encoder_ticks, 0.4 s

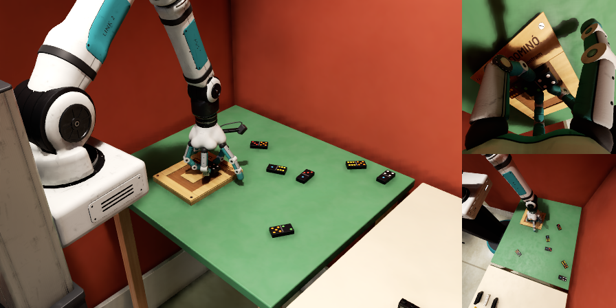R joints -7 43 116 1 22 -168, 510 56 792, 0 0 -100, -99 10 0, 28, tips 0 -22 132, 94 -30 143, 13 18 132, -13 18 132, -100 -32 140. Torso joints 705. Base. Camera -294 -705 1535, 65 55 -53, 63 -78 -3
1970,2532,3365,2056,2296,138,28,0,-22,132,94,-30,143,13,18,132,-13,18,132,-100,-32,140,705,0,0,2048

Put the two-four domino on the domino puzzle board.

1973,2540,3361,2054,2293,131,14,0,-19,131,93,-30,144,13,14,131,-13,14,130,-102,-33,139,705,0,0,2048
